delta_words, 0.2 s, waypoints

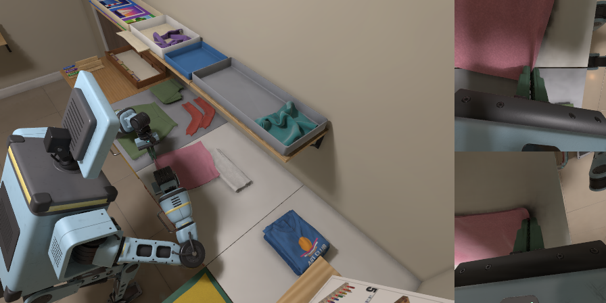R -246 1043 663, -12 95 30, -88 3 -47, 3. L -346 1042 862, 18 95 -27, -88 4 -47, 4. Base. Camera 1831, 3 75 66, 100 -3 0

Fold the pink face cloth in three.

R left 3 near 3 ccw 2 close 2 L left 6 up 1 near 5 ccw 2 close 3 B501500500
